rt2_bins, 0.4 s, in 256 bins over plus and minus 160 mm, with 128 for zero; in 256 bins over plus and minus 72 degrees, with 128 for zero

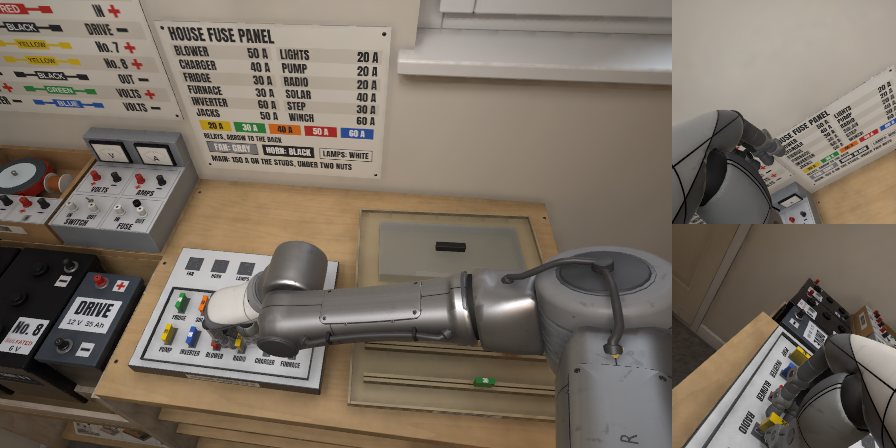R 549 8 64, 5 6 -100, 5 100 7, 2, tips 17 39 134, 26 58 135, 7 57 136, -11 47 60. L 688 70 619, 0 0 -100, -100 0 0, 104, tips 9 10 133, 25 -112 135, 7 -113 135, -11 -113 131. Base. Camera 257 -187 711, 65 4 -76, 2 -100 -3

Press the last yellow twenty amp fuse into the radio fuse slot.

0 128 128 125 128 128 128 255 128 128 129 128 128 128 128 128 128 128 128 128 128 128 128 128 128 128 0 128 128 128 128 128 128 128 128 128 128 128 128 128 128 128
